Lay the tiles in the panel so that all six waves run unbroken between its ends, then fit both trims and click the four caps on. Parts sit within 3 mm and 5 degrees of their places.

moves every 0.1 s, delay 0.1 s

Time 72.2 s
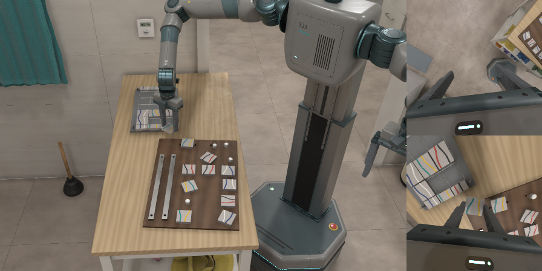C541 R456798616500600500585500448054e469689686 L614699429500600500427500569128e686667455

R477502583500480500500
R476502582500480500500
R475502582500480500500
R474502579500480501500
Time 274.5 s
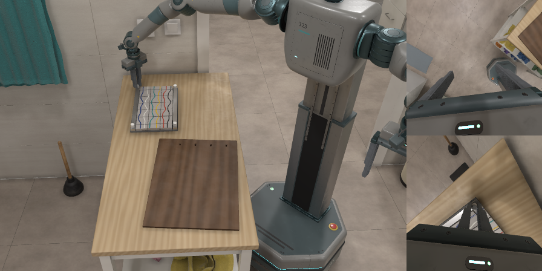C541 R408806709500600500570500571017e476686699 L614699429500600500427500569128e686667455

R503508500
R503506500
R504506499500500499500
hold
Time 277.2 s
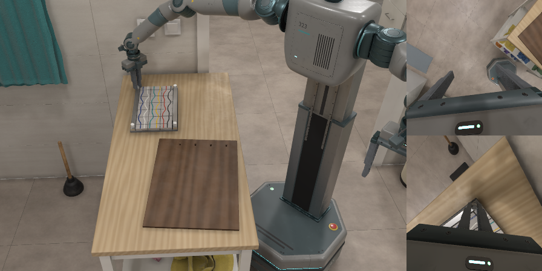C541 R408807709500600500571501571017e475688698 L614699429500600500427500569128e686667455

R502498500500500500510
hold
hold
R501497500
R501491500
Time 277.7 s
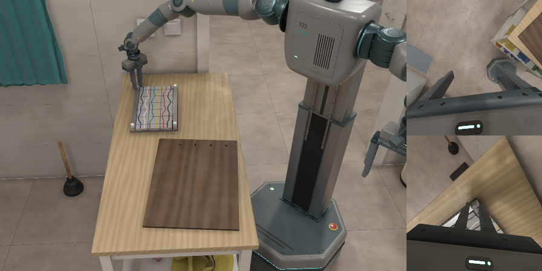C541 R408807709500600500571501571027e476688698 L614699429500600500427500569128e686667455

R504481498500500500540
R512465496500500500540
R523453490500500500540
R535445485500500500540
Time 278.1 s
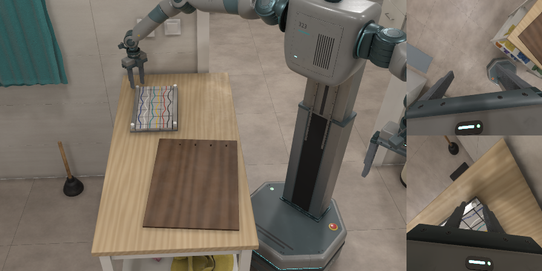C541 R409802708500600500571500571067e477682702 L613699429500600500427500569128e686667455

R544446480500500500540
R547455479500500499522
R544466480
R533480485499500499500
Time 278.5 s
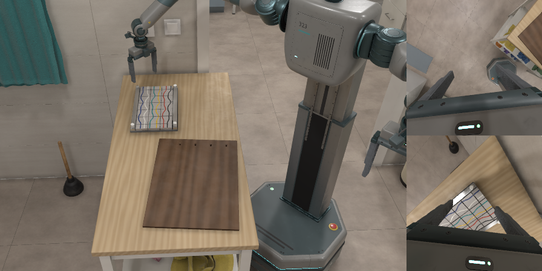C541 R422785702499600501571500571128e488664716 L614699429500600500427500569128e686667455

R521490491
R510497496
hold
hold
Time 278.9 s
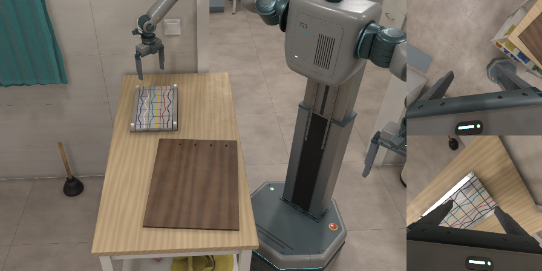C541 R430780698499600500571500571128e493658720 L614699428500600500427500569128e686667455

hold
hold
hold
hold
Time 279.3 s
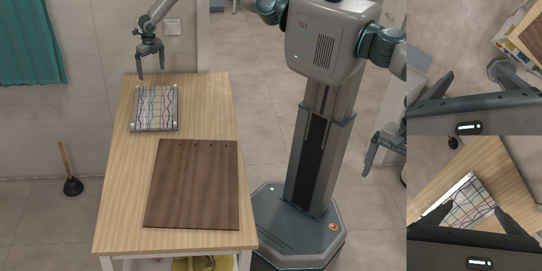C541 R431780698500600500571500571128e493658720 L614699429500600500427500569128e686667455

hold
hold
hold
hold
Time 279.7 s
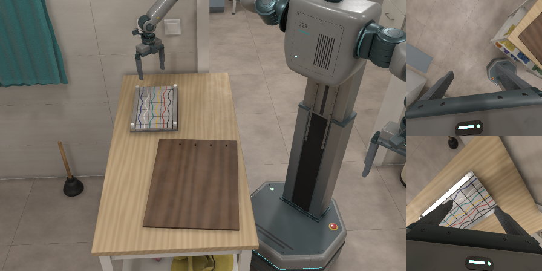C541 R431780698500600500571500571128e493658720 L614699429500600500427500569128e686667455

hold
hold
hold
hold
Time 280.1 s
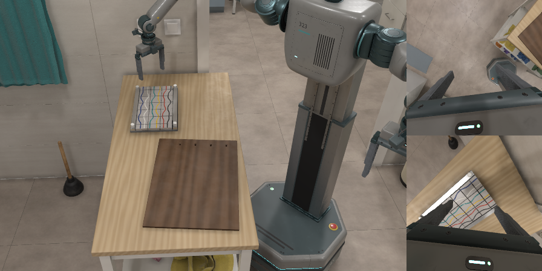C541 R431780698500600500571500571128e493658720 L614699429500600500427500569128e686667455

done
